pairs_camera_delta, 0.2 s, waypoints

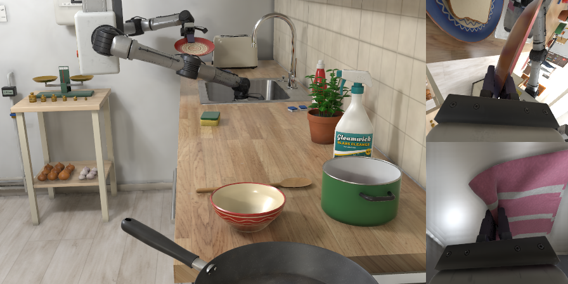R 152 -123 2436, 9 94 32, 8 32 -95, 9. L -123 -557 2680, 17 88 -45, 13 -47 -87, 13. Base. Camera 1415, -2 -95 -32

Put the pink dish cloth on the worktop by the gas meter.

R: position x=-6 y=-12 z=-8 rotation rx=+0.0 ry=+0.0 rz=+0.1 grip=-4 | L: position x=-1 y=-1 z=+0 rotation rx=-0.6 ry=+0.1 rz=-0.1 grip=-13 | base forward=+0 left=+0 turn_left=+0.0
